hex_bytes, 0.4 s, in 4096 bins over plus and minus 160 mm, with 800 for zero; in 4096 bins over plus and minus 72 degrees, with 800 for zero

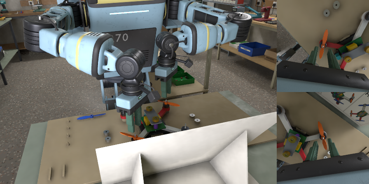R -29 417 588, 0 100 0, -51 0 -86, 31. L 97 420 811, 0 100 0, -52 0 -86, 30. Base. Camera 525, -2 45 89, 100 4 0

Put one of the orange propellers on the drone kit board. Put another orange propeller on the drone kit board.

7FB80097A8017FD80EB8C7FF80F978800800800BAB800800800
